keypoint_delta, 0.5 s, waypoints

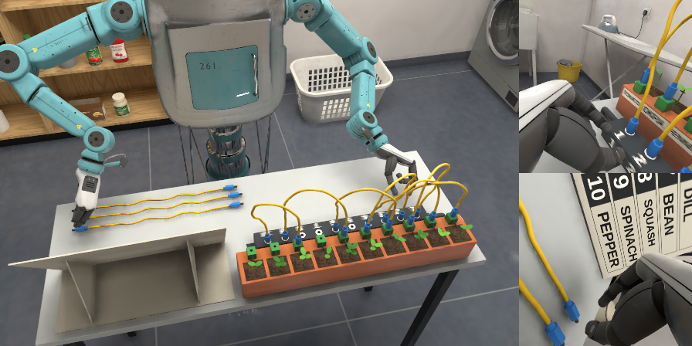R -499 933 726, -55 82 -14, 22 -3 -98, 12, tips 15 27 124, 16 66 125, 6 43 74. L 385 926 807, -2 57 -82, -100 2 4, 11, tips 15 -28 124, 15 -66 125, 7 -43 74. Base. Camera 987, -1 72 69, 100 1 0

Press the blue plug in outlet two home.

R500500500499500505501500496t500500500i500500500m500500499 L494502497497500500506499500t500500500i500500500m500499500 B500500500
